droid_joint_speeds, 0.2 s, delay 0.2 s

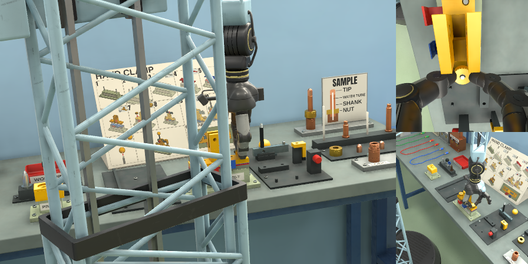R joints 70 66 0 115 -12 -1 -29, 236 -478 94, 0 0 -100, 87 -48 0, 16, tips 0 -20 175, 30 101 174, 0 20 177, -30 97 175. Torso joints 899. Camera -952 478 585, 79 -55 -28, -59 -81 -7

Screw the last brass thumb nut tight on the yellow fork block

[0.03, 0.00, 0.01, 0.00, 0.39, 0.00, 0.39, 0.98, 0.000, 0.000, 0.000, 0.000, 0.000, 0.000, 0.000, 0.000, 0.000, 0.000, 0.000, 0.000, 0.000]
